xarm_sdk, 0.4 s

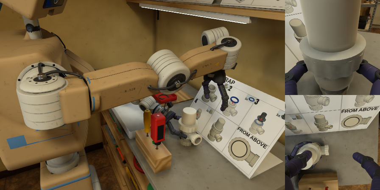R 570 -203 250, 17 -2 -98, -11 -99 0, 76, tips 0 -47 146, 0 46 146. L 537 -114 60, 46 -85 -26, -88 -48 0, 61, tips 0 41 146, 0 -37 147. Base. Camera 63 -688 624, 36 81 -47, 91 -41 -1
right.set_servo_cartesian([570.5, -202.7, 250.5, 180.0, -10.0, -6.4])
right.set_gripper_position(515)
right.move_thumb(0.0, -46.8, 145.9)
right.move_index(0.0, 46.2, 146.5)
left.set_servo_cartesian([536.9, -114.0, 60.2, 179.9, -74.8, -61.5])
left.set_gripper_position(413)
left.move_thumb(0.0, 41.2, 145.5)
left.move_index(0.0, -36.6, 146.7)
base.move(0.0, 0.0, 0.0)

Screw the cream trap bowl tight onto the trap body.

right.set_servo_cartesian([570.1, -201.9, 249.8, 180.0, -10.0, -6.5])
right.set_gripper_position(516)
right.move_thumb(0.0, -46.6, 145.9)
right.move_index(0.0, 47.4, 146.4)
left.set_servo_cartesian([536.9, -114.1, 60.2, 179.8, -74.8, -61.4])
left.set_gripper_position(491)
left.move_thumb(0.0, 49.1, 145.6)
left.move_index(0.0, -45.9, 146.9)
base.move(0.2, 0.0, 0.0)
